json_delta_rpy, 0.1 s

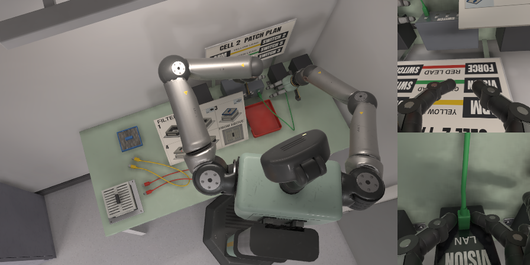R 690 -90 45, 25 22 -94, -50 86 6, 17, tips 0 -18 144, 23 79 144, 0 16 146, -23 81 144. L 570 158 335, 42 10 -90, -28 96 -2, 20, tips 0 20 145, 23 -103 129, 0 -18 147, -23 -101 131. Base. Camera -150 218 1620, 33 6 -94, 10 -99 -3

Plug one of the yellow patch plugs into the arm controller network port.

{"right": {"position": {"x": -5.4, "y": -2.0, "z": 6.9}, "grip": 0.15, "thumb": {"thumb_x": 0.0, "thumb_y": -0.7, "thumb_z": 1.1}, "index": {"index_x": 0.0, "index_y": 1.4, "index_z": -0.5}, "ring": {"ring_x": 0.0, "ring_y": 5.1, "ring_z": -3.6}}}
